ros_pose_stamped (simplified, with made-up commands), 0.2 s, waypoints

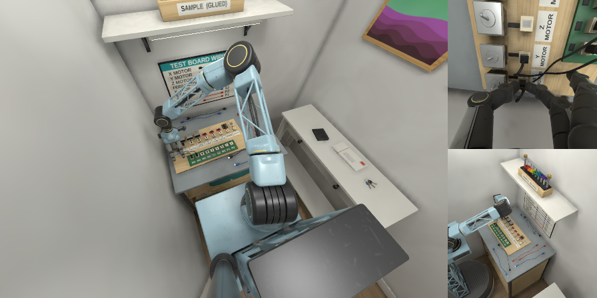R 646 278 65, 4 4 -100, -100 -4 -4, 8, tips 0 -17 175, 30 95 176, 0 14 177, -30 95 176. Base. Camera 4 177 900, 50 -20 -84, -37 -93 0
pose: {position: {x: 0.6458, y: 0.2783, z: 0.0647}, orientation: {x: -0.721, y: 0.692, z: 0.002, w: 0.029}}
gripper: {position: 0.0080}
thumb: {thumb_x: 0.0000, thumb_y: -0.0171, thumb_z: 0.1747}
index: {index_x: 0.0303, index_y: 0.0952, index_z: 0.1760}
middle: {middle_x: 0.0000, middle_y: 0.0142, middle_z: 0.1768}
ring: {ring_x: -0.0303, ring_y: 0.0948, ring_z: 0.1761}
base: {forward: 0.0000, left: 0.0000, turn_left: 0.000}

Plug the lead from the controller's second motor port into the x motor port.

pose: {position: {x: 0.6459, y: 0.2783, z: 0.0637}, orientation: {x: -0.721, y: 0.692, z: 0.002, w: 0.029}}
gripper: {position: 0.0000}
thumb: {thumb_x: 0.0000, thumb_y: -0.0122, thumb_z: 0.1722}
index: {index_x: 0.0303, index_y: 0.0950, index_z: 0.1761}
middle: {middle_x: 0.0000, middle_y: 0.0047, middle_z: 0.1730}
ring: {ring_x: -0.0303, ring_y: 0.0949, ring_z: 0.1760}
base: {forward: 0.0001, left: 0.0000, turn_left: 0.000}
